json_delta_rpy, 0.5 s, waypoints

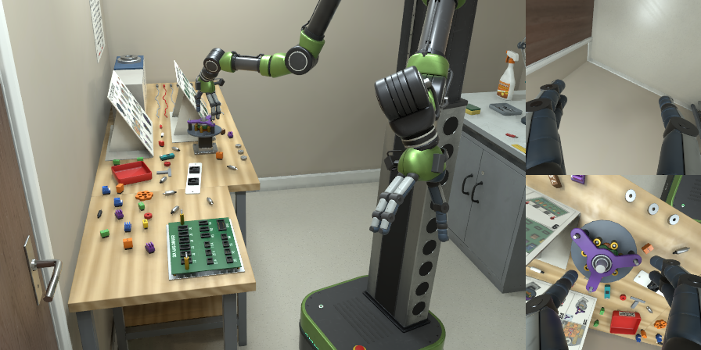R 431 -643 972, 0 0 -100, -26 97 0, 102, tips 0 -60 145, 12 59 147, -12 59 147. L 532 686 1184, 33 34 -88, -94 6 -33, 126, tips 0 75 145, 12 -74 147, -12 -74 147. Base. Camera 1101 1258 1654, -40 -81 -43, -90 44 1

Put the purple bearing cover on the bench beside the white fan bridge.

{"right": {"position": {"x": 1.6, "y": -0.3, "z": -33.6}, "rotation": {"roll": 0.0, "pitch": 0.1, "yaw": 0.0}, "thumb": {"thumb_x": 0.0, "thumb_y": 0.3, "thumb_z": -0.1}, "index": {"index_x": 0.0, "index_y": 0.4, "index_z": -0.1}, "middle": {"middle_x": 0.0, "middle_y": 0.4, "middle_z": -0.1}}, "left": {"position": {"x": 0.1, "y": 0.0, "z": 0.0}, "rotation": {"roll": -0.1, "pitch": 0.0, "yaw": 0.0}}, "base": {"forward": 0.0, "left": -0.1, "turn_left": 0.0}}
